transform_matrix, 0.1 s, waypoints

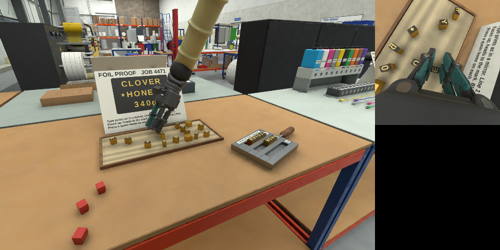R 801 -174 909, 2 55 -84, 100 -3 1, 20. Base. Camera 225 105 1210, 72 -55 -43, -61 -80 0
matrix: 0.024 0.999 0.023 0.801 0.837 -0.032 0.547 -0.174 0.547 0.006 -0.837 0.909; gripper: 0.020
base: 0.000 0.000 0.000

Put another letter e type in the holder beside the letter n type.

matrix: 0.024 0.999 0.023 0.801 0.837 -0.033 0.546 -0.175 0.546 0.006 -0.838 0.917; gripper: 0.017
base: 0.000 0.000 -0.001
